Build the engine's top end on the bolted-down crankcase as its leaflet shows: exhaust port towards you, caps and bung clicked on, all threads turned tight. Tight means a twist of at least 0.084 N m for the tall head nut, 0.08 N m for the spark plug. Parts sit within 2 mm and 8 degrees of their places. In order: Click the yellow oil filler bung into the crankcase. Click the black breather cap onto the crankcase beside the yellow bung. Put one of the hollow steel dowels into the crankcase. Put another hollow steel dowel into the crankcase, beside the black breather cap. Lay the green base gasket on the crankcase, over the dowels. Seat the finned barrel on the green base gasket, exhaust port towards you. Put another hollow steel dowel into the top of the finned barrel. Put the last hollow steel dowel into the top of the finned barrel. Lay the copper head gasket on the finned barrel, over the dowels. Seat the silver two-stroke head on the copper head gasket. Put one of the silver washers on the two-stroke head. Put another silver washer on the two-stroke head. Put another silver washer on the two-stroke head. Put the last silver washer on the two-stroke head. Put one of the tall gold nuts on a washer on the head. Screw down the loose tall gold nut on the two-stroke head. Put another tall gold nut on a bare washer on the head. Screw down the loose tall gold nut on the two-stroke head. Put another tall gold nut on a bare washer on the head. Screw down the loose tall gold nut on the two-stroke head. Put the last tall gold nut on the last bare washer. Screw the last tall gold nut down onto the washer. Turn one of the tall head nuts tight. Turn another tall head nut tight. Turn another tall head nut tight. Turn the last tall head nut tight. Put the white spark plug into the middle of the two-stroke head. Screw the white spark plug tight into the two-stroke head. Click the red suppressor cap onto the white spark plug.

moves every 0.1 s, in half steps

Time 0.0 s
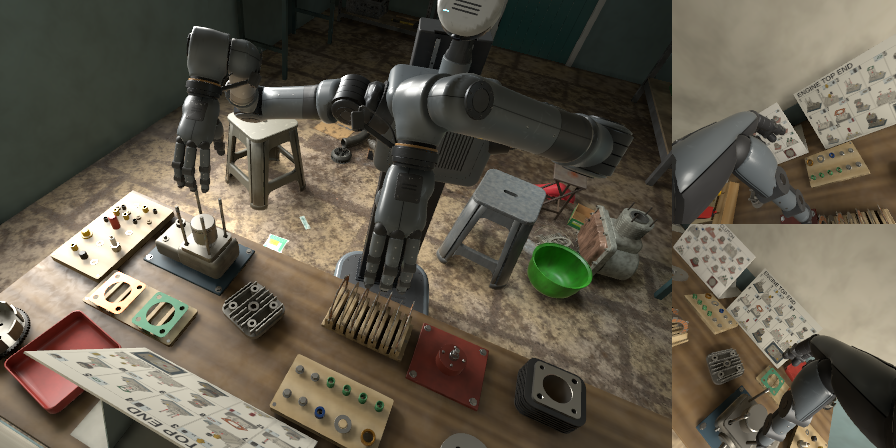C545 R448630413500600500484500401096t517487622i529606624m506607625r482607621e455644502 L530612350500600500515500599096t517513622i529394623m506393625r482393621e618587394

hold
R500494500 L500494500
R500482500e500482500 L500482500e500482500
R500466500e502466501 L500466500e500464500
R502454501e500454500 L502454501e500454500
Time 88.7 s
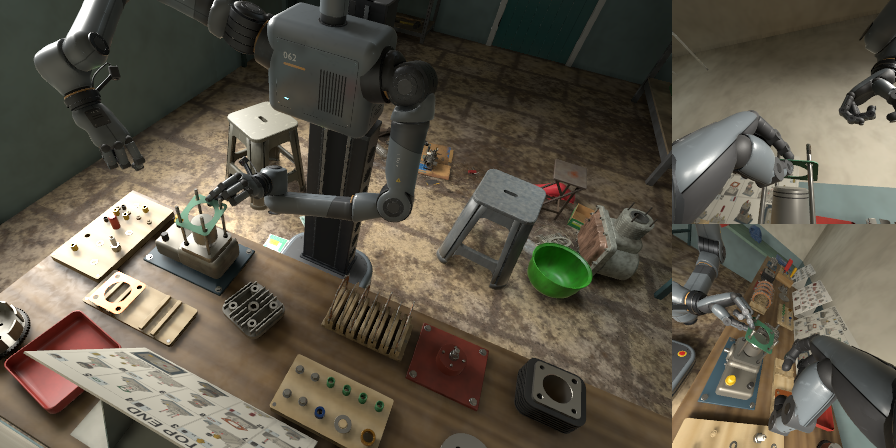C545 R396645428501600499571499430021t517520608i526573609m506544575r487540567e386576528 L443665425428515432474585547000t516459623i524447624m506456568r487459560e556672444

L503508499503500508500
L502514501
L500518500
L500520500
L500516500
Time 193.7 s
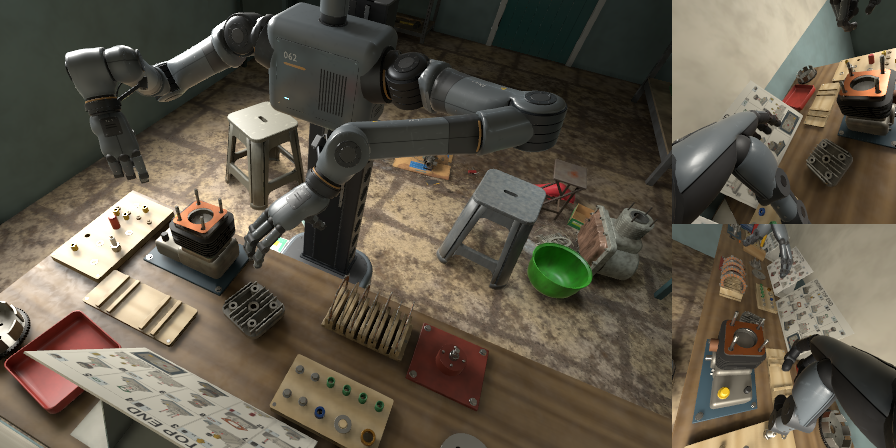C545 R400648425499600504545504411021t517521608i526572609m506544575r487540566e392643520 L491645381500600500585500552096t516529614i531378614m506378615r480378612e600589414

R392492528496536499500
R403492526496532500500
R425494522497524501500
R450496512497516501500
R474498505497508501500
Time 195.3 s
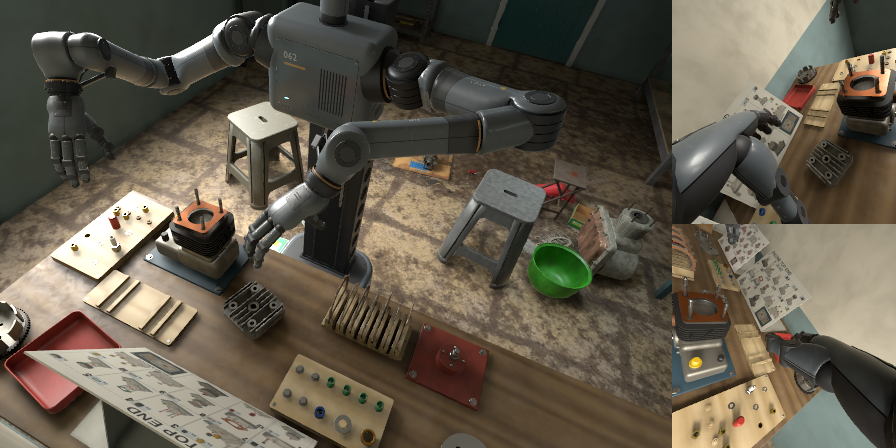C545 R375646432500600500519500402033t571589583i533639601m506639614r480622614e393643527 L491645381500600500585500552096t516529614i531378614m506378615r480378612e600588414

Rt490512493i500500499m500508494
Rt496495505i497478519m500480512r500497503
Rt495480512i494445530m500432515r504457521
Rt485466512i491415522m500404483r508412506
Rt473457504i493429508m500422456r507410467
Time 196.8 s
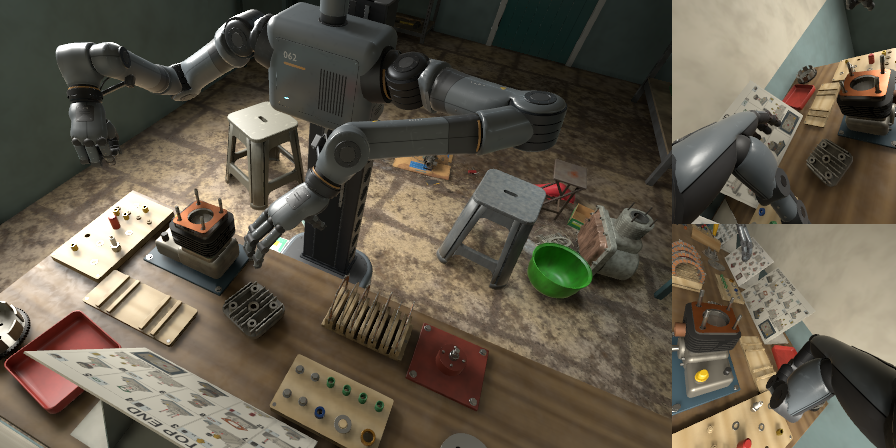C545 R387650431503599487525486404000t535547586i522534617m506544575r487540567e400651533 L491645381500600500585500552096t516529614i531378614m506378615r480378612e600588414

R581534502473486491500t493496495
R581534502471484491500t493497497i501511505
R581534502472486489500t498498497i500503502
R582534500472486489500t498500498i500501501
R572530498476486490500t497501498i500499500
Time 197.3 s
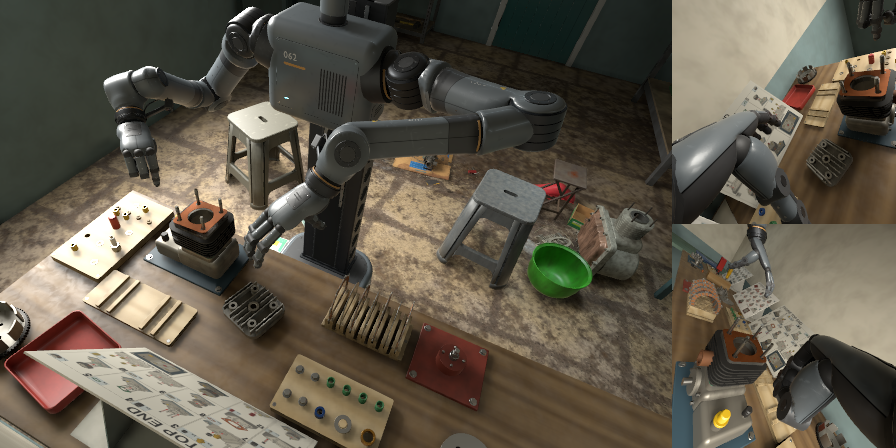C545 R410660431515592463535460415000t527542581i523547623m506544575r487540567e420663543 L491645381500600500585500552096t516529614i531378614m506378615r480378612e600588414

R557528497482490491500e554522515
R542524493490494494500
R527522487494496498500
R519520486
R513518488t499501500i500499500
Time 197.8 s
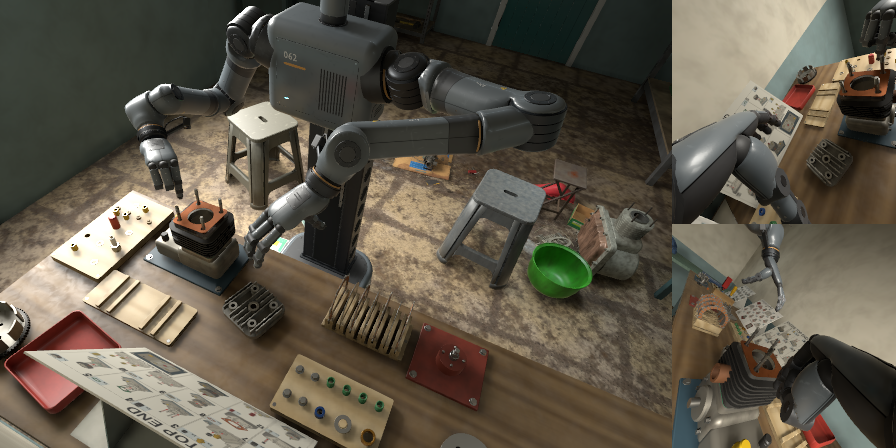C545 R421666428521587455538450422000t524543581i523546623m506544575r487540567e428666545 L491645381500600500585500552096t516529614i531378614m506378615r480378612e600588414

R509512493
R506506496i500501500
hold
hold
Ri500501500
R502502501
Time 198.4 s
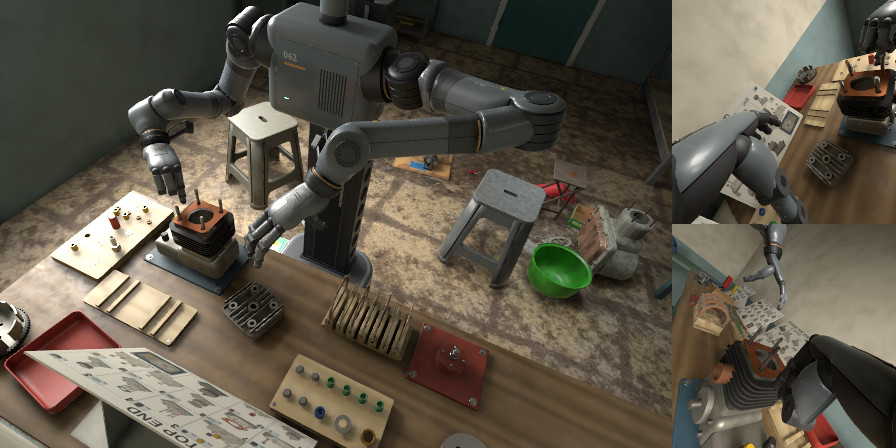C545 R422668427521587455538451422000t523543581i523547624m506544575r487540567e429667545 L491645381500600500585500552096t516529614i531378614m506378615r480378612e600588414

R505506498501500498500
R507508494
R507506492
R507502494
R505500498
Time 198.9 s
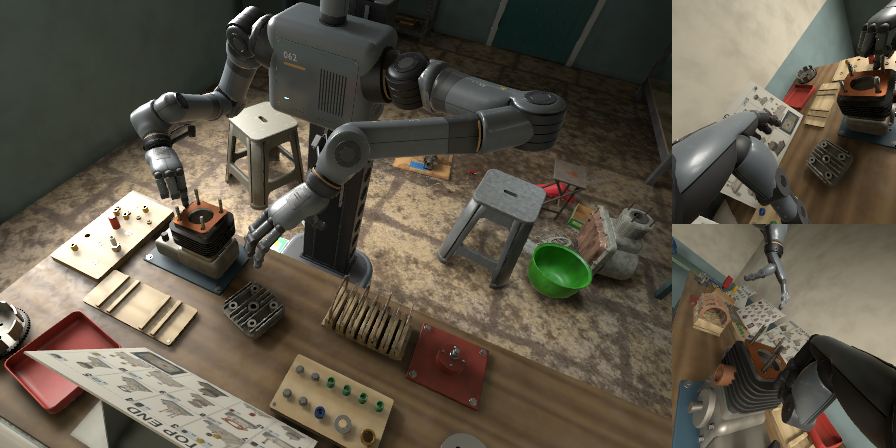C545 R424670426522587456538451422000t523543581i523547624m506544575r487540567e429667544 L491645381500600500585500552096t516529614i531378614m506378615r480378612e600588414

R503500497
hold
R503500499
R503500497
hold
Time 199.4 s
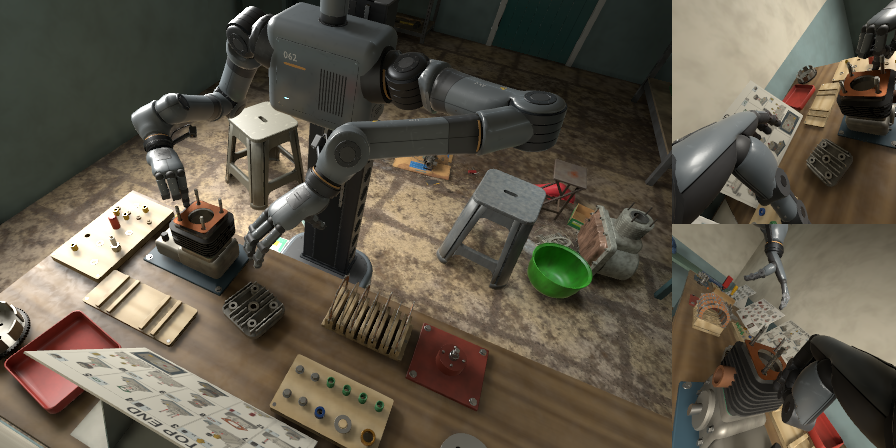C545 R424670425522587456538451422000t523543581i523547624m506544575r487540567e429667544 L491645381500600500585500552096t516529614i531378614m506378615r480378612e600588414

R503498497
hold
hold
R497498503i500502501
R491496507
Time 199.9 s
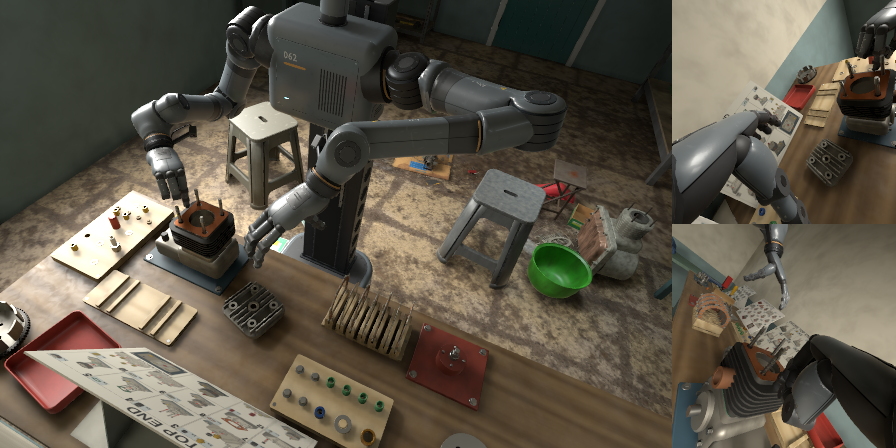C545 R424669425522587455537450422000t523544581i523545623m506544575r487540567e429667543 L491645381500600500585500552096t516529614i531378614m506378615r480378612e600588414

R487496510i500502501
R487496510
R491496507
hold
R499500502
hold
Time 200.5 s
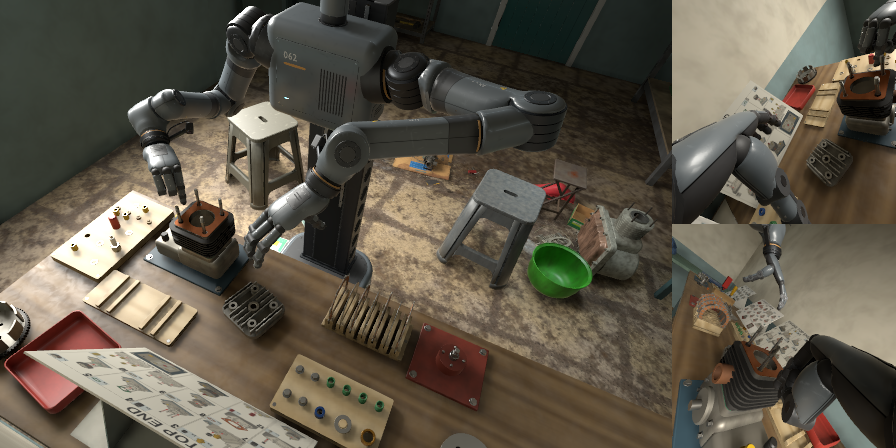C545 R422668427522587455537450422000t523544581i524548624m506544575r487540567e429667545 L491645381500600500585500552096t516529614i531378614m506378615r480378612e600588414

hold
R491488507
R480476513
R467466517502502501500
R454460518507504503500
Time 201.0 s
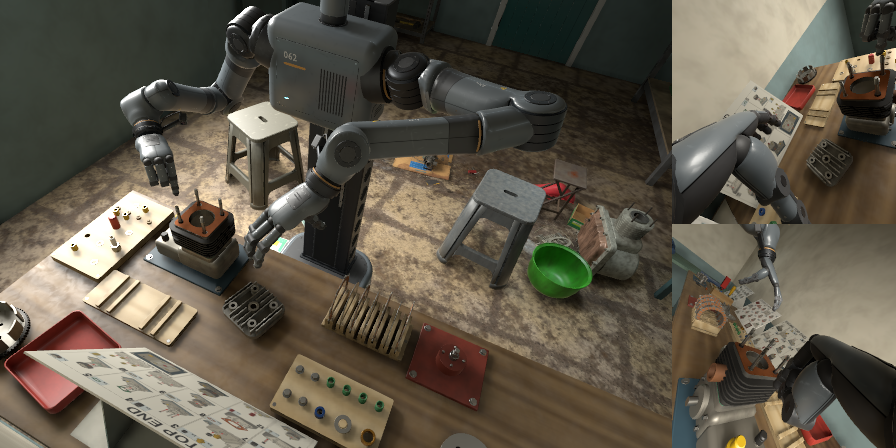C545 R416663430521588456537452421000t523544581i524548624m506544575r487540567e426665545 L491645381500600500585500552096t516529614i531378614m506378615r480378612e600588414

R431458511518510509500
R410458503529514514500e422468464
R395456499537518515500
R387456498542522514500
R393458498540522514500
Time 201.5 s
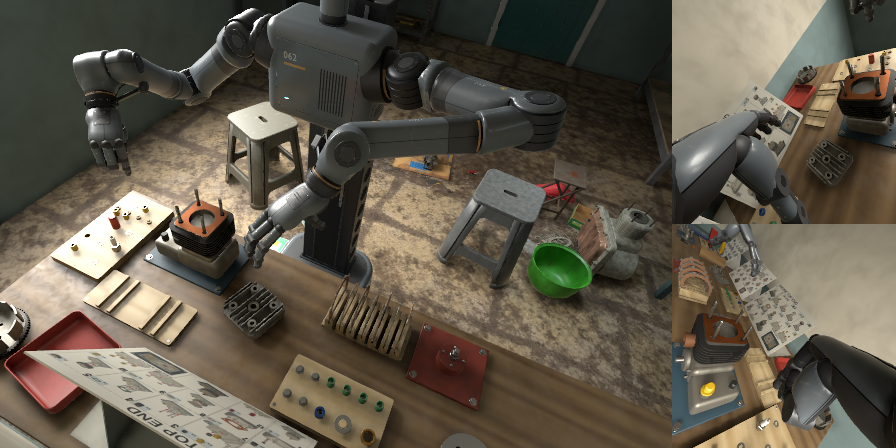C545 R389651432505599484527483405000t523544581i524548624m506544575r487540567e405654536 L491645381500600500585500552096t516529614i531378614m506378615r480378612e600588414

R408462498534518511500
R434472499525514508500
R459482501516510504500
R482492502507504503500
R496498500
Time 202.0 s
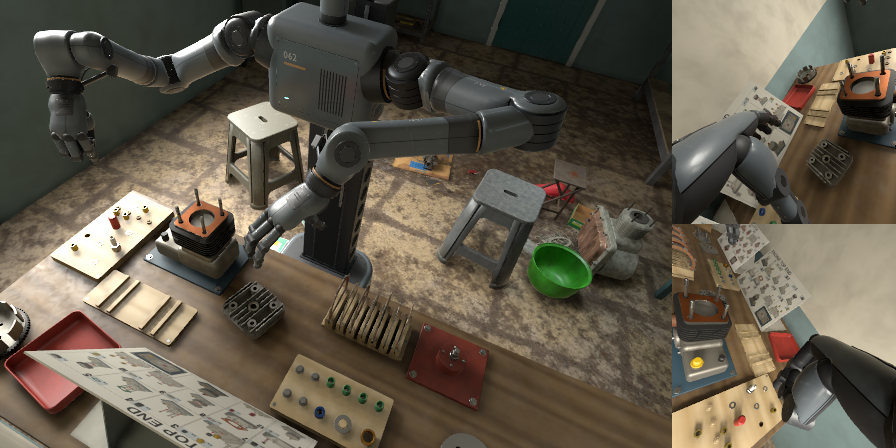C545 R376645432500600501518501402000t523544581i524548624m506544575r487540567e393642528 L491645381500600500585500552096t516529614i531378614m506378615r480378612e600588414

hold
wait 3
Lt500499501i500502501r500501500
Lt500494504i499507505m500504503r502523506
Lt500488507i499508507m500510507r506562495
Lt500486507i499512508m500513509r506575470
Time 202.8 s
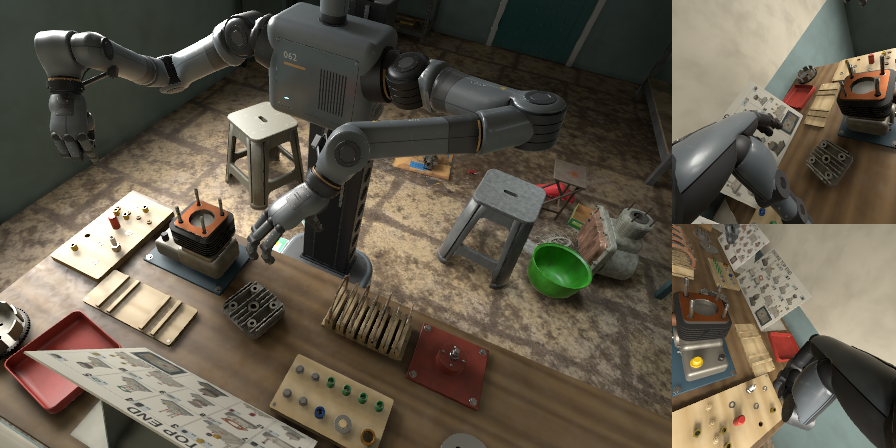C545 R376646432499600500518500402000t523544581i524548624m506544575r487540567e393642528 L491645381500600500585500552096t516521619i530384619m506384620r484421615e600588414

Li499511506m500511507r504555452
Lr501523461
Lm500503501r500505481
Lr500501494
L500500500500502500500t500497501i500502501m500504500r500500497
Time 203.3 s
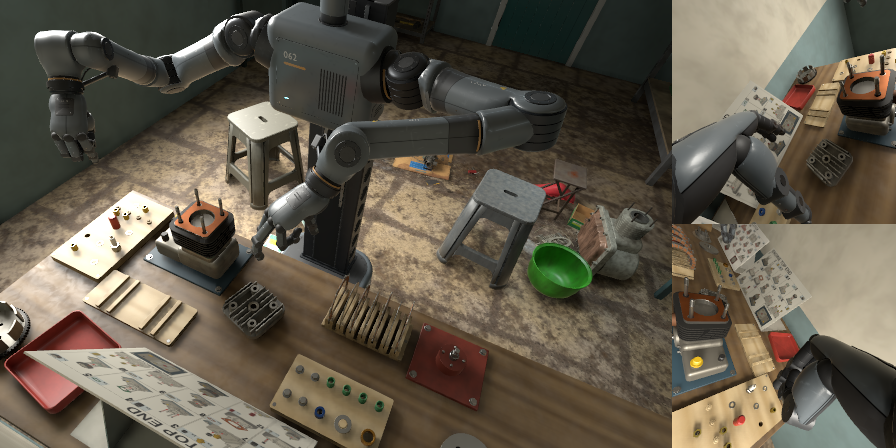C545 R376646432499600500518500402000t523544581i524548624m506544575r487540567e393642528 L491645381500600500585500552096t517513622i529394624m506393625r487460568e600588414

L496508499500510500500t500492502i499507501m500509500
L490516498500518500500t500487502i499511501m500512500
L482532497500534500500t500485501i499512500m500512500
L475544497502550501500t500488500i499511500m500512500e473512476
L469552496502560501500t500491500i499512500m500512500
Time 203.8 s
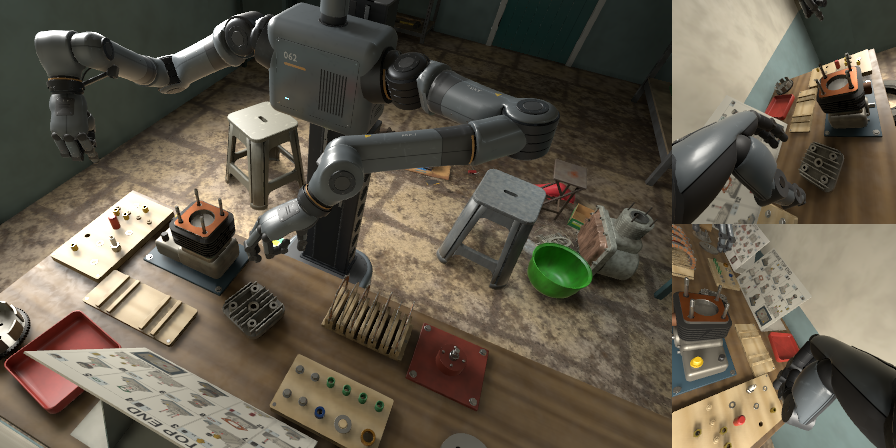C545 R376646432499600500518500402000t523544581i524548624m506544575r487540567e393642528 L487653380501600500597499523069t517495624i527410625m506410625r487460567e596591410

L465554495499564502500t500489500i499512500m500512500
L467556496499564502500t500495500i500505500m500505500
L470554494500560500500t500497500i500505500m500505500
L474554496500554500500t500498500m500504500
L477554497499548502500t500497500
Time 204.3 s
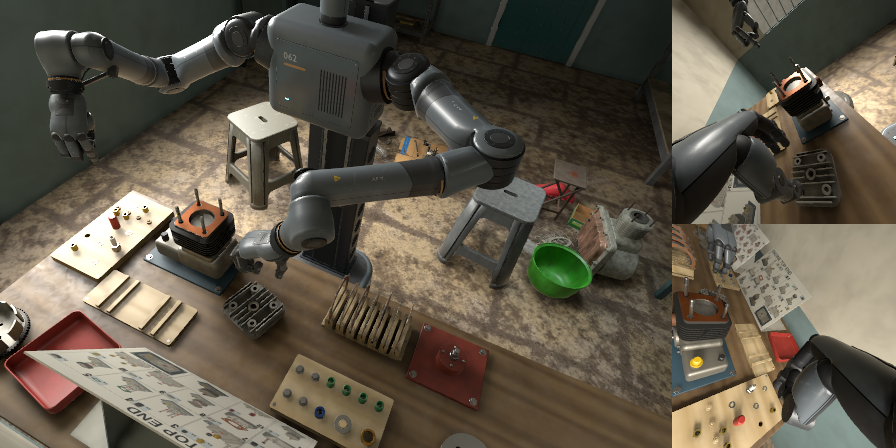C545 R376645432499600500518500402000t523544581i524548624m506544575r487540567e393642528 L479667379500600501596500472052t517488624i527420625m506420625r487460567e582601401

R500500500 L477560497497546501500
L477570497498544499500t500493499i500504499m500504499r500500499
L480578496500538500500t500499500i500501500m500499500r500501500e441544487
L486582499500530500500m500499500r500500501
L490564498498520499500t500502500i500498500r500500501
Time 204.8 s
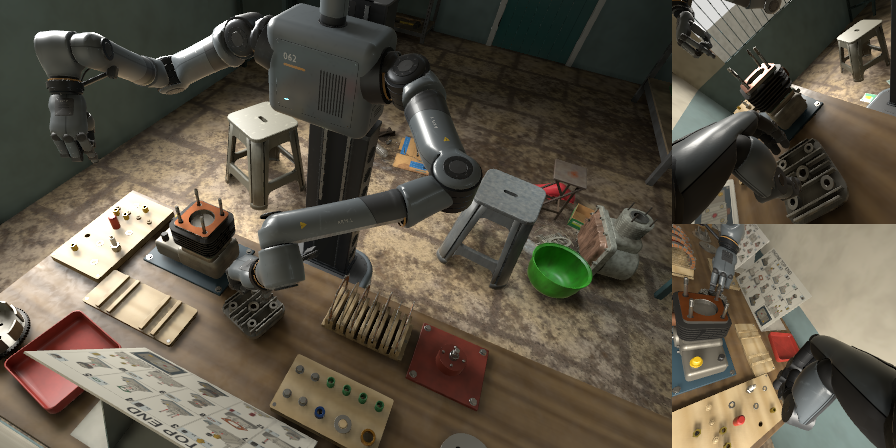C545 R376646432499600500518501402000t523544581i524548624m506544575r487540567e393642528 L473686379500600501579500439045t517484624i526423625m506422624r487460567e567614397

L496540500497512501500i500499500
L500518500
hold
L500498500500500500500
hold
L498502499
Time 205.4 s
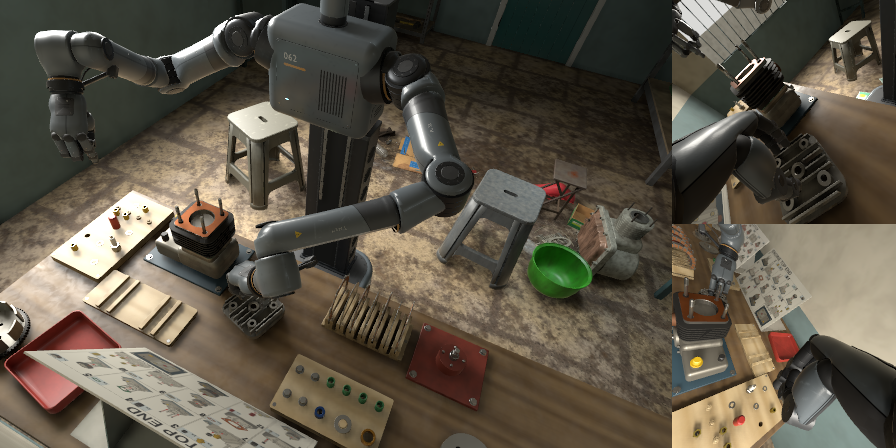C545 R376645432499600500518500402000t523544581i524548624m506544575r487540567e392642528 L473692379500600500575500434047t517485624i526421625m506421624r487460567e564618397

L500512500
L501522498
L501530498
L500532500
L500530500
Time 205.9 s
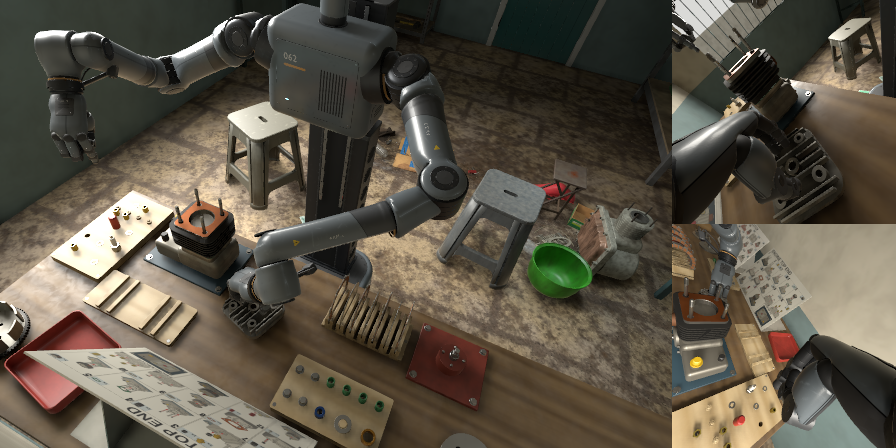C545 R376646432499600500518500402000t523544581i524548624m506544575r487540567e393642528 L473698378500600500576500434047t517485624i526421625m506421624r487460567e563621398

L500526500
L502516501
hold
hold
hold
L499502502t500495500i500505500m500504500
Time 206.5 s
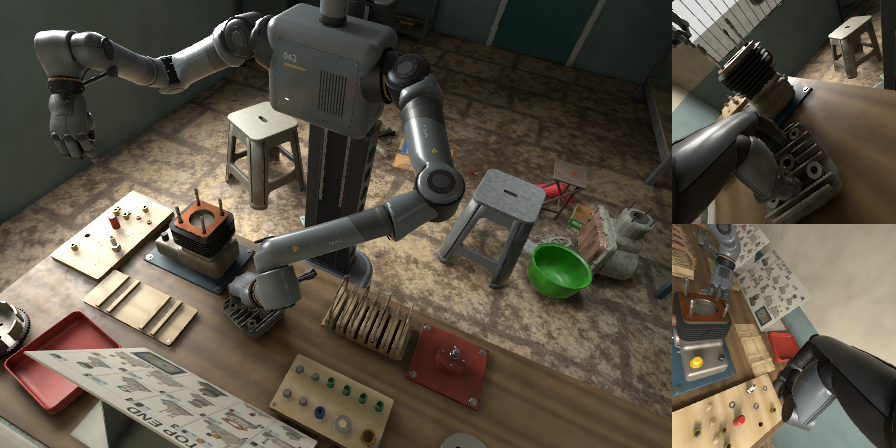C545 R376645432499600500518500402000t523544581i524548624m506544575r487540567e393642528 L473701378499600500576501435047t517485624i526422625m506422624r487460567e562623398

L500502504
Lt500495500i500505500m500504500
Lt500499500i500499500m500501500
Lt501492499i500504500m500503500r500500499
L503504499t501482496i499509498m500507498r500500497
Lt502475494i499513498m500511497
Lt502477494i499513497r500500497
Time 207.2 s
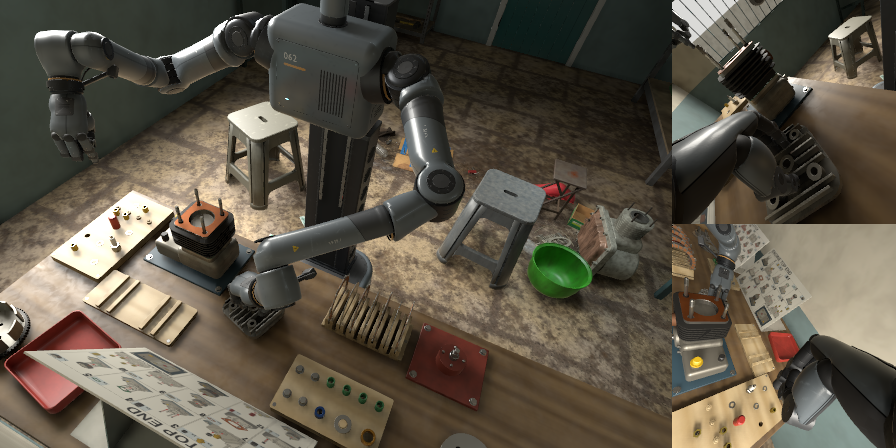C545 R376645432499600500518500402000t523544581i524548624m506544575r487540567e393642528 L473701378499600500576501434038t517479623i526425625m506425624r487460565e562623398

L502502501t502476494i499514497m500513497r500500497
Lr500500497
Lr500500497
Lr500500497
hold
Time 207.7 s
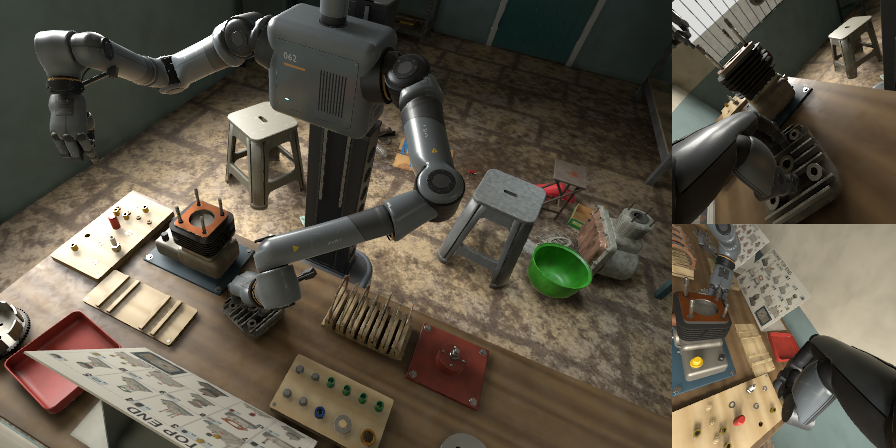C545 R376646432499600500518500402000t523544581i524548624m506544575r487540567e393642528 L473701379499600500576501435037t516479623i526426625m506426624r487460560e562623398

L502494501r500499497
L502484501e503484497
L500466500500498500500
L497444503m500512496r500499499
L493418508500496500500
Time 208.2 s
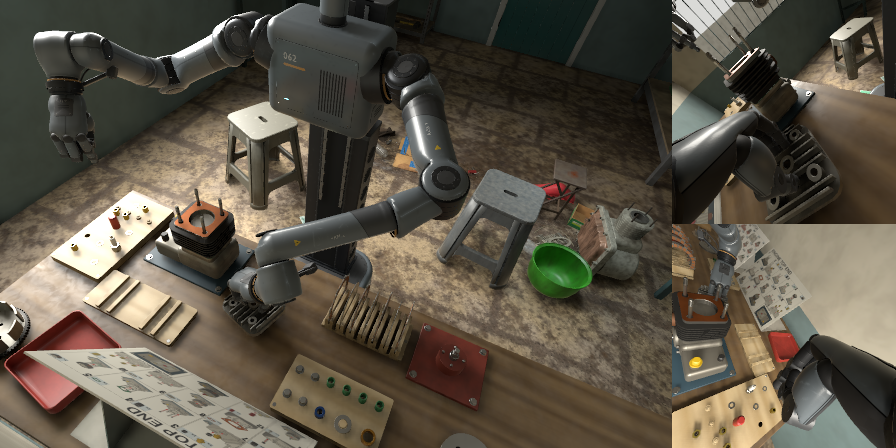C545 R376646432499600501518501402000t523544581i524548624m506544575r487540567e393642528 L473697378500600501576500435037t516480623i526426625m506426625r487459557e564619398

L490404509500496500500
L487396510500496500500e515452495
L489392513500494500500e515448495
L489388513500494500500e512448496
L490392515502494501500e512452498
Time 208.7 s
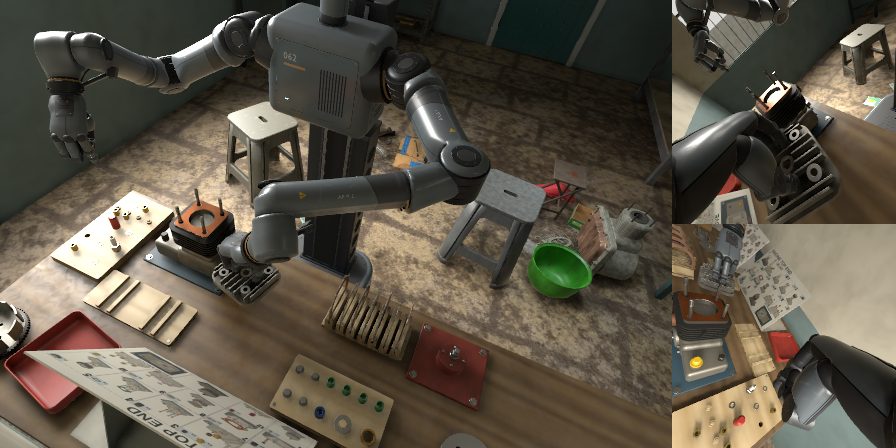C545 R376646432500600501518501402000t523544581i524548624m506544575r487540567e393642528 L470669382500600500579500439037t516480623i526426625m506426625r487458557e568607396

L484398519500492500500e503460499
L476412527500492500500e496464499
L463426539499492502500e490466498
L454444551502490501500e480472496
L441460562502488501500
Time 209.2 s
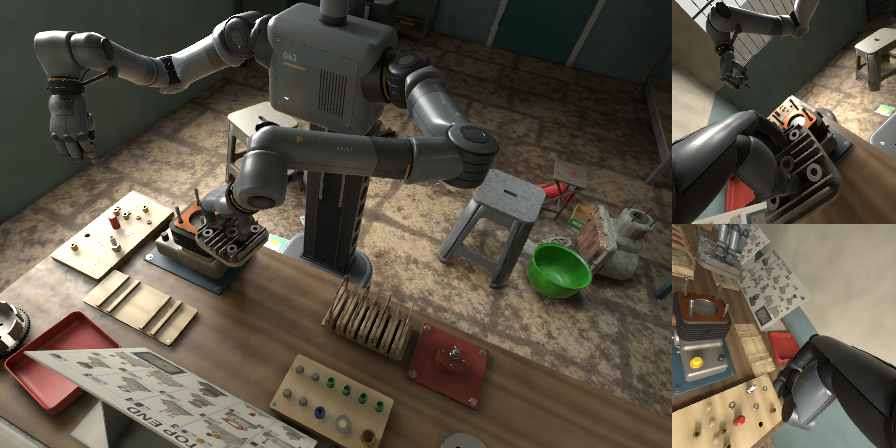C545 R376646432499600501518501402000t523544581i524548624m506544575r487540567e393642528 L463648389499600500584501445037t516480623i526426625m506426625r487458557e566597396

L433472570500488500500t504475493r500499499
L431478576499488502500
L434482573499488502500
L445484562501488503500e456486497
L457486549501490503500e466486499
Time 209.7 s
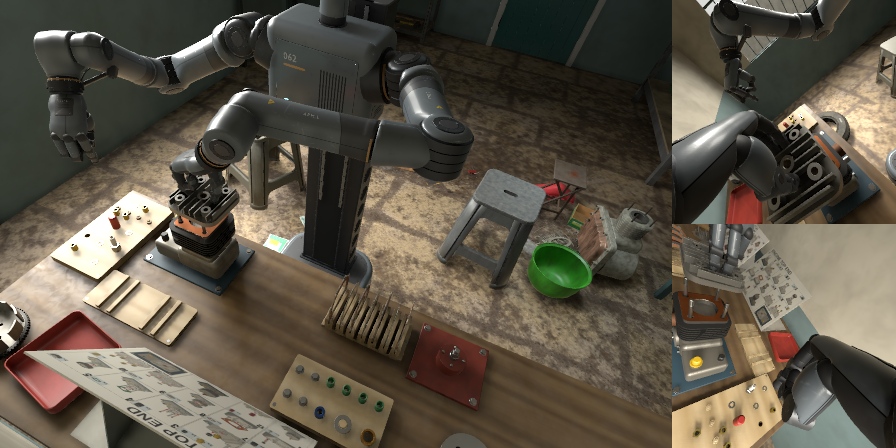C545 R376646432499600500518501402000t523544581i524548624m506544575r487540567e393642528 L444642409499600501590501456037t517480623i526426625m506426625r486457556e554594394

L469492535499494502500e474488500
L480500524499496502500e480494501
L489506511e489502500
L499510504e498506499
L502504501e500500500
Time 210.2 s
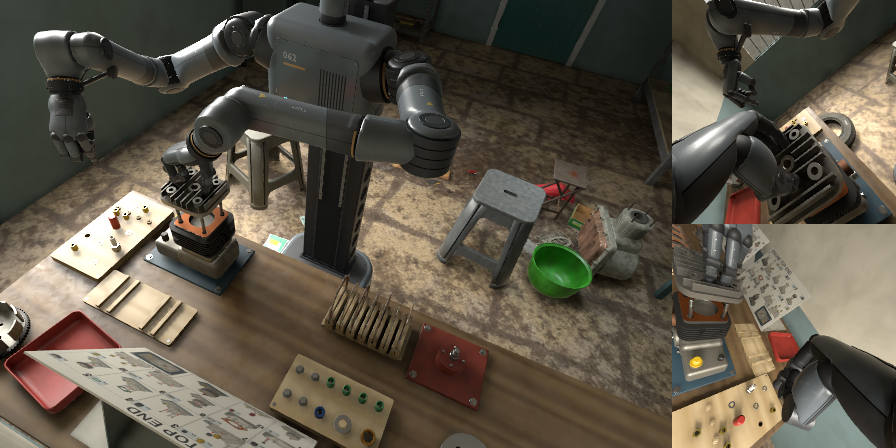C545 R376646432499600500518501402000t523544581i524548624m506544575r487540567e393642528 L438644415498600501591502459037t517480623i526426625m506426625r486457556e549593394

hold
hold
Lt502476494
hold
L501496503
L501498503
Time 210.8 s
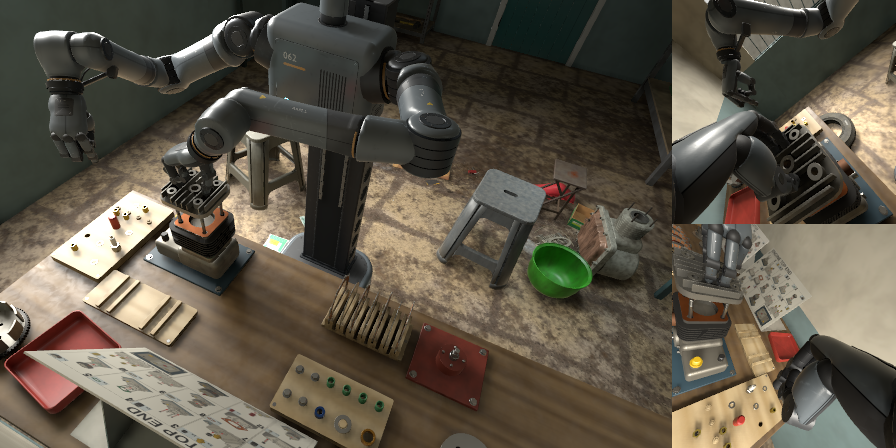C545 R376646432499600500518501402000t523544581i524548624m506544575r487540567e393642528 L438644415498600501591502459037t517480624i526426625m506426624r486457556e549593394

L501504503498502499500
L501508503496502499500
L504510501496500499500
L504510501496500500500
L502510501
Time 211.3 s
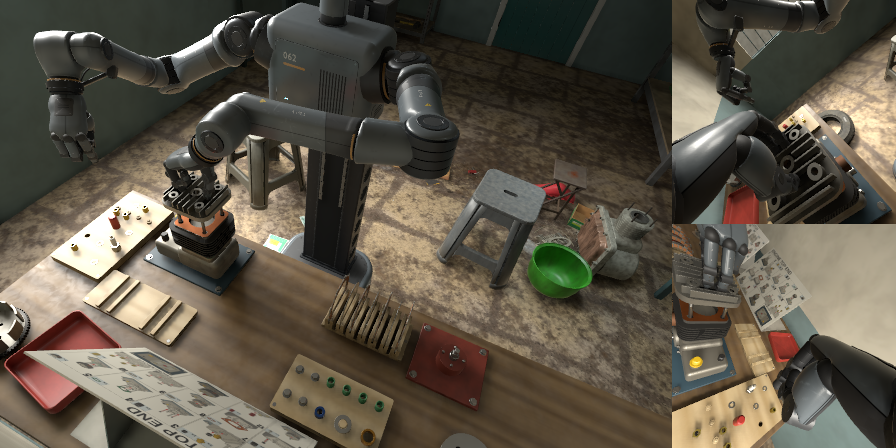C545 R376646432499600500518501402000t523544581i524548624m506544575r487540567e393642528 L439647415499600499591500459037t517480624i526426625m506426624r486457556e549594394

L502508501
L502508501
L502506501
hold
hold
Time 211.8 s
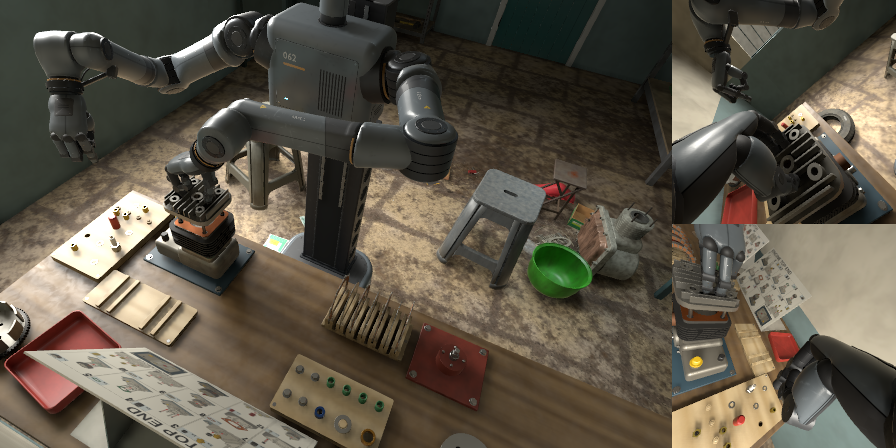C545 R376646432499600500518501402000t523544581i524548624m506544575r487540567e393642528 L439650415499600498591500458037t517480624i526426625m506426624r486457556e549595394

hold
L502500501
L502506501
L502518501
L502524501
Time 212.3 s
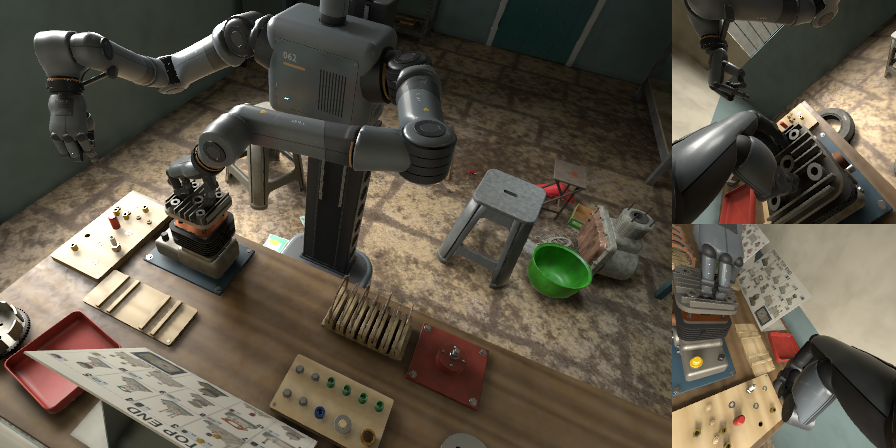C545 R376646432499600500518500402000t523544581i524548624m506544575r487540567e393642528 L439654415499600498591500458037t517480624i526426625m506426624r486457556e549596394

L502522501
L502516501
L504514501
L502512501
L502510501
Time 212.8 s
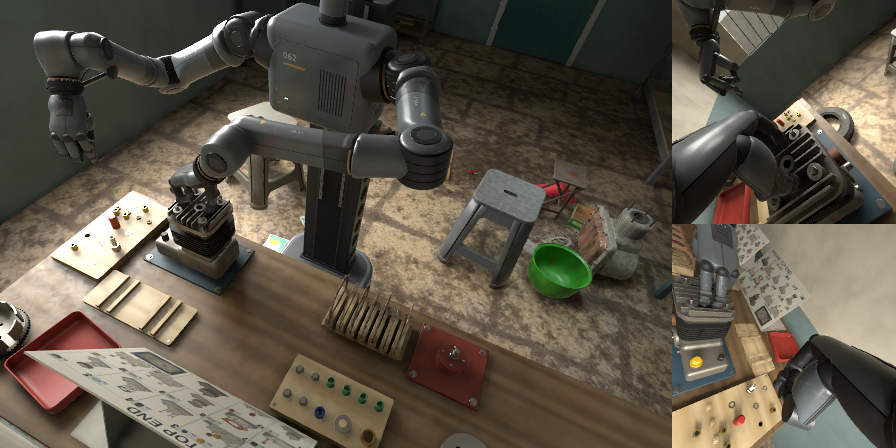C545 R376646432499600500518500402000t523544581i524548624m506544575r487540567e393642528 L439659415499600498591500458037t517480624i526426625m506426624r486457556e549599394

L502508501
L502506501
L502506501
hold
hold
hold
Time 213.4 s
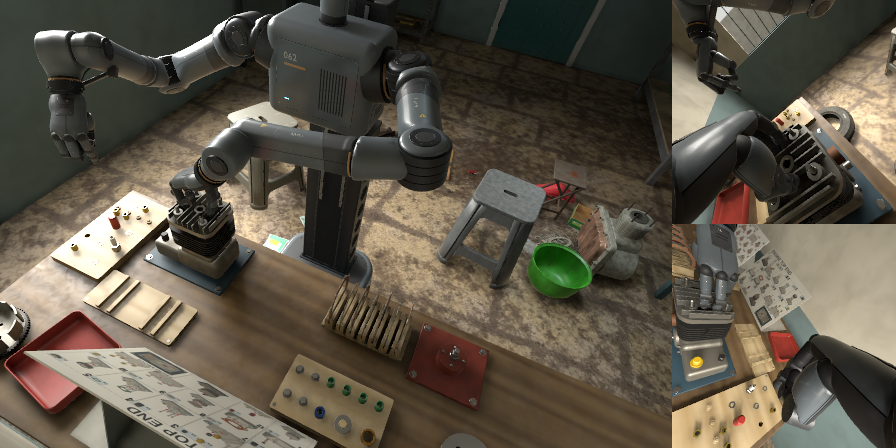C545 R376646432499600500518500402000t523544581i524548624m506544575r487540567e393642528 L439661415498600498591501458037t517480623i526426624m506426624r486457556e548600394

R500500500 L502508501t500487498i500506499m500506498
Lt500499500i500500501m500500501
Lt500501500i500499500m500499500
Lt500501500i500499500m500498500
Lt500502500i500498500m500498500
Lt500502500i500497500m500496500
Lt500504500i500496500m500495501
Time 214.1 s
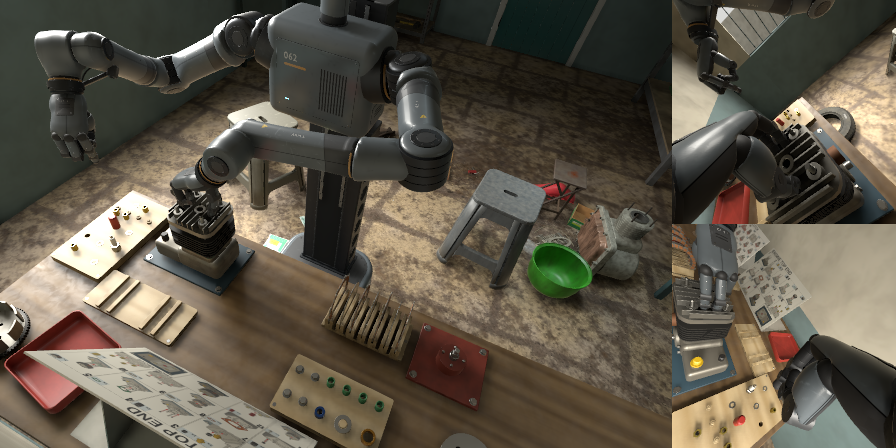C545 R376646432499600500518500402000t523544581i524548624m506544575r487540567e393642528 L439661415497600498591501459043t517483624i526422625m506424624r486457556e549601394

Lt500503500i500498500m500494501
Li500500499
Li500501500m500494500
Lm500494500
Lm500494500
L499498502t501500500m500494501
L499482502m500494501
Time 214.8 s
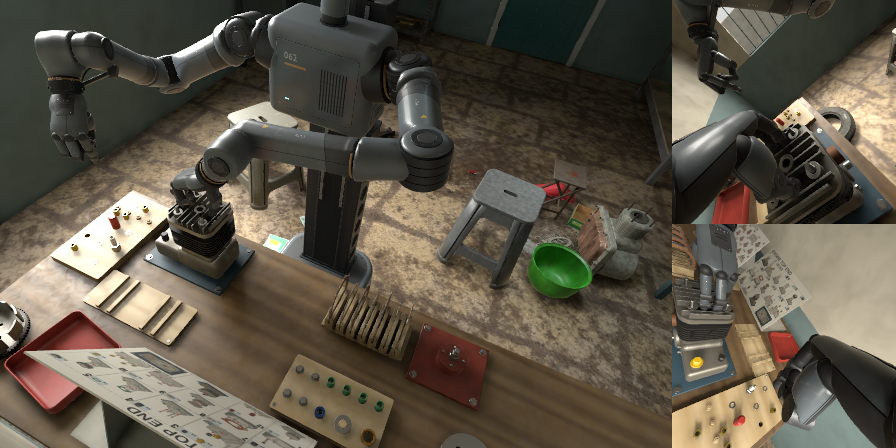C545 R376645432499600500518500402000t523544581i524548624m506544575r487540567e393642528 L439661415498600498591501459048t517485624i526422625m506420624r486457556e549601394

Re501500498 L497462501e497474501
L503446499501500498500t500501500m500502500r500501503
L516446491501492498500m500504500r500502506
L537460478500482500500t499500500m500504500r500502507
L559476459500470500500m500503500r500502506
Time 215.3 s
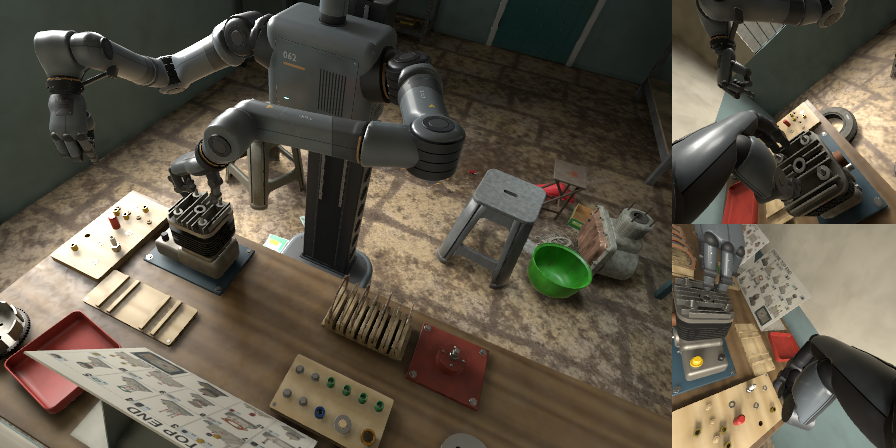C545 R376646433499600500518500402000t523544581i524548624m506544575r487540567e393642528 L442649413499600498594500465048t517486624i526422625m506420625r487459561e554594394

L585488443503456499500r500501505
L601492435503448499500e613474525
L606494433501444498500
L605494430501444498500
L605494430503444499500
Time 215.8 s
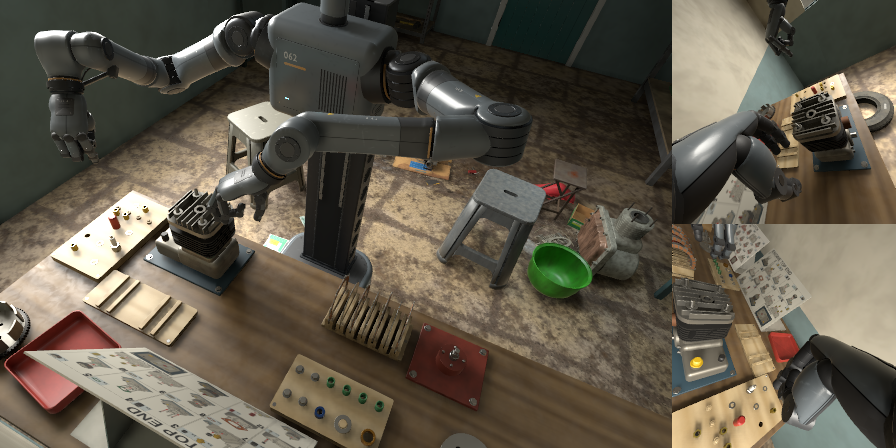C545 R376645432499600500518500402000t523544581i524548624m506544575r487540567e393642528 L469646395500600499599500512047t517485624i526422625m506422625r487460566e583588402

L599494434503446499500
L590496441501452498500
L570496455500464500500
L544496470500476500500
L524498484501486498500
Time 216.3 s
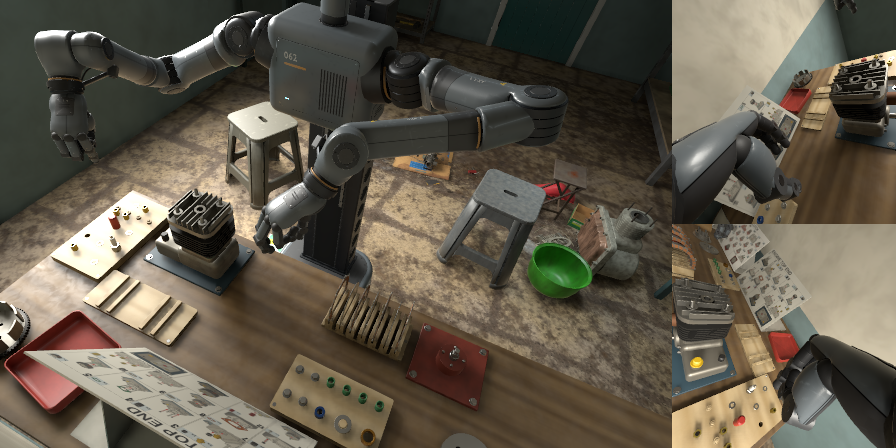C545 R376645432499600500518500402000t523544581i524548624m506544575r487540567e393642528 L490645381499600500587501550047t517485624i526422625m506422625r487460566e599585414

hold
L501502498
hold
L500500500
hold
L500498500
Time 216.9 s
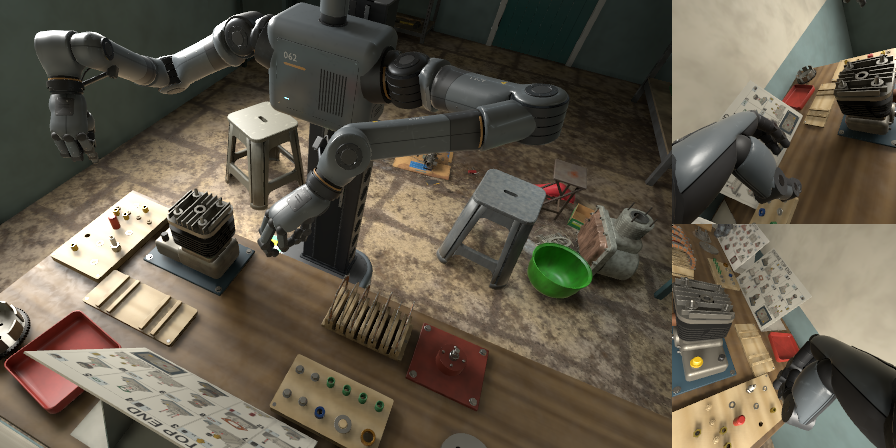C545 R376646432499600500518500402000t523544581i524548624m506544575r487540567e393642528 L491645380500600500586500552047t517485624i526422625m506422625r487460566e600585414

Rt500501506i501508502
Rt498493526i502527505
Rt496470541i504540503
Rt494447534i505548498
Rt496452517i504536495
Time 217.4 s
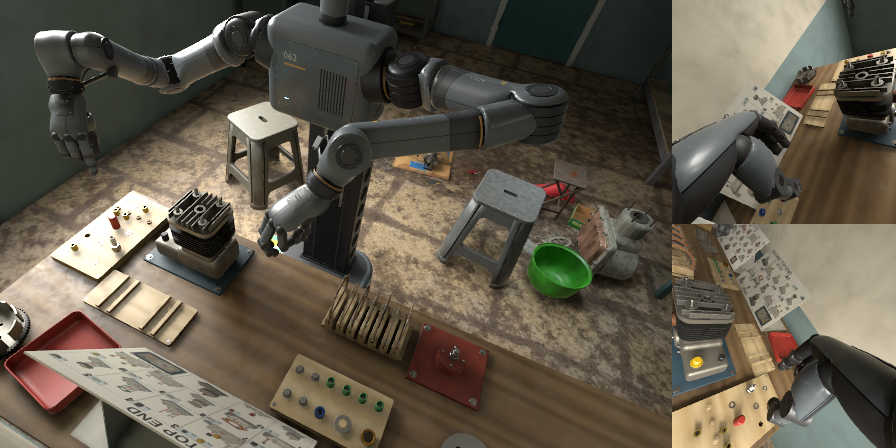C545 R376646432499600500518500402042t518508624i527590628m506544575r487540567e393642528 L491645380500600500586500552047t517485624i526422625m506422625r487460566e600585414

Rt498470502
Rt499488498
Rt499495499
hold
hold
R499510493500498500500t500503501i500498501
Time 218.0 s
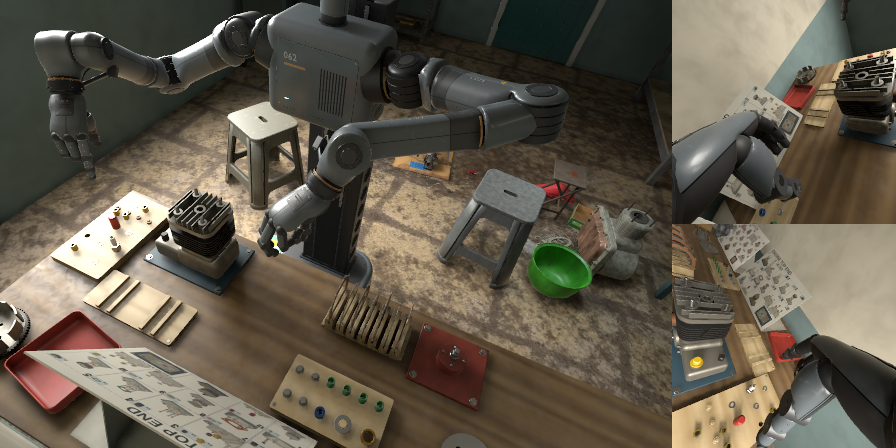C545 R376646432499600500519500402071t517487622i529606624m506544575r487540567e393642528 L491645380500600500586500552047t517485624i526422625m506422625r487460566e600585414

R496526483500496500500t500508502i499492502
R493548469500492500500t500513501i499489501
R487568456500490500500t500511501i499488501
R483584446498488499500t500510497i499490497
R482594441498486499500t500511490i499489491
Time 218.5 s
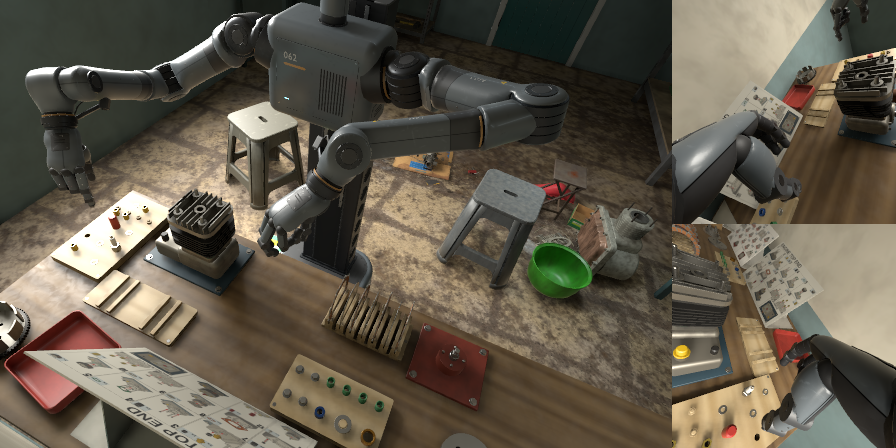C545 R372663421500600501527500404046t517504623i527589624m506544575r487540567e393645522 L491645380500600500586500552047t517485624i526422625m506422625r487460566e600585414

R484598438500484500500t500512486i499489486
R482598437499484502500t500511487i499490487
R483596439497484501500t500510492i499490492
R485588445497486501500t500510497i499490497
R490574460497490501500t500510499i499490499
